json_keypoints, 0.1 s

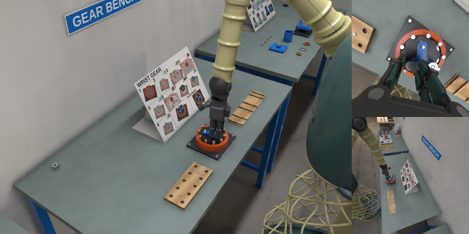R 529 -112 92, -1 2 -100, -10 -99 -2, 35. Base. Camera 455 971 1019, 18 -76 -62, -98 -22 -1
{"arm": {"points": [529.6, -113.7, 212.2, 531.6, -84.3, 92.7, 525.9, -139.1, 91.8]}, "base": [0.0, 0.0, 0.000]}

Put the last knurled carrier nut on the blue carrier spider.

{"arm": {"points": [539.6, -107.7, 243.0, 541.8, -78.3, 123.5, 535.6, -133.0, 122.6]}, "base": [-0.1, 0.0, 0.000]}
